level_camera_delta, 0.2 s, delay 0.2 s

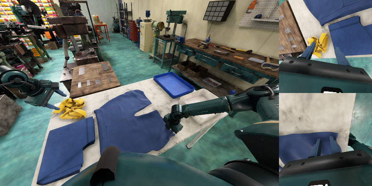R 200 609 297, 0 100 0, 54 0 -84, 28. L -419 362 334, 3 94 34, -9 34 -94, 66. Base. Head -15 42. Camera 634, 0 67 74, 100 0 0

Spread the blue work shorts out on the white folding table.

R500505500500500500500 L500500500500500500500
